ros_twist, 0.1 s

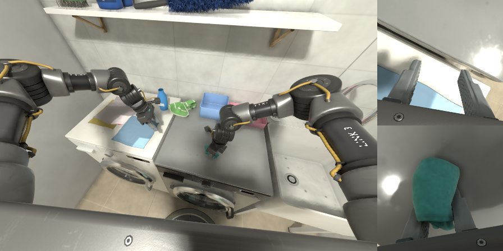R 470 -95 316, 6 8 -100, 81 -59 0, 26. L 555 222 421, 3 -34 -94, -100 -9 0, 50. Base. Head 5 50. Camera 127 7 946, 64 6 -77, 9 -100 0

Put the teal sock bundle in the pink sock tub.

right_twist: {linear: {x: 0.006, y: -0.005, z: 0.025}, angular: {x: 0.00, y: 0.00, z: 0.00}}
right_gripper: {position: 0.031}
left_twist: {linear: {x: 0.000, y: 0.000, z: 0.000}, angular: {x: 0.00, y: 0.00, z: 0.00}}
left_gripper: {position: 0.050}
cmd_vel: {linear: {x: 0.000, y: 0.000}, angular: {z: 0.00}}
head: {pan: 0.00, tilt: 0.00}
